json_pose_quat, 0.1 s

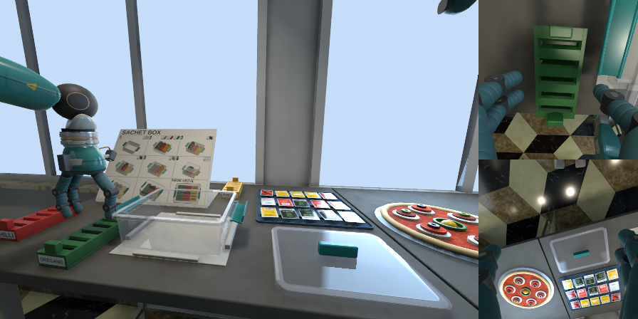R 350 -126 344, 0 0 -100, 0 100 0, 126, tips 0 -75 146, 12 74 147, -12 74 147. L 418 480 78, 1 1 -100, 21 -98 0, 79, tips 0 49 145, 12 -47 146, -12 -47 146. Base. Head 21 9. Camera 195 34 252, 92 36 -15, 36 -93 0
{"right": {"position": [0.350, -0.126, 0.344], "rotation": [0.000, 0.000, 1.000, 0.000], "gripper": 0.126, "thumb": [0.000, -0.075, 0.146], "index": [0.012, 0.074, 0.147], "middle": [-0.012, 0.074, 0.147]}, "left": {"position": [0.418, 0.480, 0.078], "rotation": [0.003, -0.994, -0.106, -0.003], "gripper": 0.079, "thumb": [0.000, 0.049, 0.145], "index": [0.012, -0.047, 0.146], "middle": [-0.012, -0.047, 0.146]}, "base": [0.000, 0.000, 0.000], "head": [0.370, 0.155]}

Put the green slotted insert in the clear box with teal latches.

{"left": {"position": [0.413, 0.479, 0.062], "index": [0.012, -0.048, 0.146], "middle": [-0.012, -0.048, 0.146]}}
